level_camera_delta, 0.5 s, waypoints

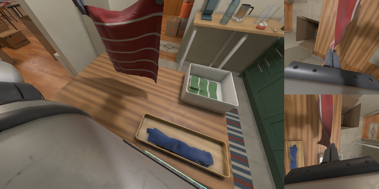R 52 57 385, -13 92 37, 12 -36 93, 2. L -232 109 492, 14 96 23, -30 26 -92, 2. Base. Head 29 54. Camera 1339, 0 81 58, 100 0 0

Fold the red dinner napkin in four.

R489537505494524518498 L485495510507504520498 B500500500
